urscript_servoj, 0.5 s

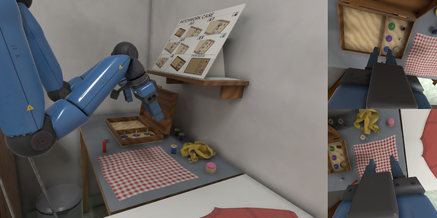R joints -24 4 128 -12 -104 18, 488 -85 233, 50 0 -87, 0 -100 0, 44. L joints 16 15 111 5 -112 -14, 531 327 203, 26 0 -97, 0 -100 0, 26. Torso joints 718. Base. Camera 185 -682 420, 47 85 -24, 88 -47 6
servoj([-0.4119, 0.0727, 2.2257, -0.2043, -1.8106, 0.3134]) # right
rq_move(136) # right
servoj([0.2769, 0.2648, 1.9338, 0.0792, -1.9475, -0.2389]) # left
rq_move(183) # left
set_torso([0.718])
set_base([0.000, 0.000, 0.0000])

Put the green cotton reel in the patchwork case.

servoj([-0.4115, 0.0777, 2.2319, -0.2046, -1.8211, 0.3108]) # right
servoj([0.2763, 0.2684, 1.9392, 0.0790, -1.9560, -0.2378]) # left
set_torso([0.683])
set_base([0.000, 0.000, 0.0001])
